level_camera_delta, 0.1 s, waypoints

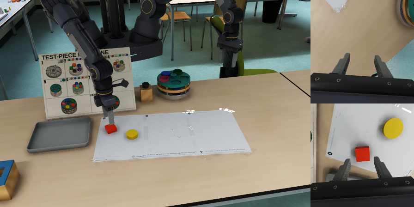R -217 655 940, 0 100 1, 48 0 -87, 55. L 336 545 1227, 0 100 0, -69 0 72, 58. Base. Camera 722, -2 53 85, 100 3 0

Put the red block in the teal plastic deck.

R500505501500500500500 L499499500499500500500 B500500500
